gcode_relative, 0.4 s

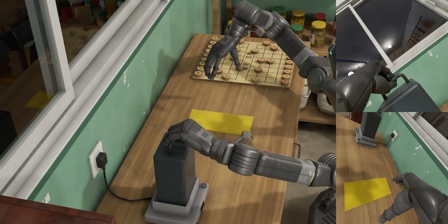R 453 -402 181, 0 0 -100, 100 0 0, 96, tips 15 -12 123, 21 106 124, 4 106 125, -13 107 122, -28 104 102. L 845 -74 261, 50 -71 -50, -24 43 -87, 0, tips 17 -44 124, 21 -53 125, 4 -44 123, -12 -44 121, -27 -53 108. Camera 1343 968 1153, -35 -74 -57, -88 47 -7

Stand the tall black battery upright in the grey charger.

T1 G91 G1 X-0.1 Y-0.6 Z-0.4
T2 G91 G1 X-7.8 Y10.8 Z8.5
T2 M100 (thumb) -0.8 13.0 4.0
T2 M100 (index) 0.9 -9.4 2.0
T2 M100 (middle) -0.6 -5.0 0.5
T2 M100 (ring) -0.3 -5.0 0.6
T2 M100 (little) -0.2 -4.0 0.0
